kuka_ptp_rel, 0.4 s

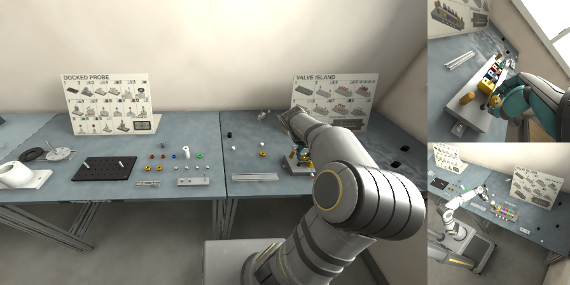R joints 57 10 44 104 -47 70 100, 416 -213 81, 1 -1 -100, -10 -100 1, 17, tips 10 23 104, 19 52 105, 4 54 105. Torso joints 425. Base. Camera 22 156 552, 72 -2 -70, -3 -100 0

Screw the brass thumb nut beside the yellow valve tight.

PTP_REL {A1 -0.04, A2 0.05, A3 -0.01, A4 -0.03, A5 -0.03, A6 0.03, A7 0.03}
GRIP(22.9)
SET_thumb({thumb_x -6.9, thumb_y -16.8, thumb_z 4.2})
SET_index({index_x 1.4, index_y 10.7, index_z 3.1})
SET_middle({middle_x -0.1, middle_y 9.2, middle_z 2.4})
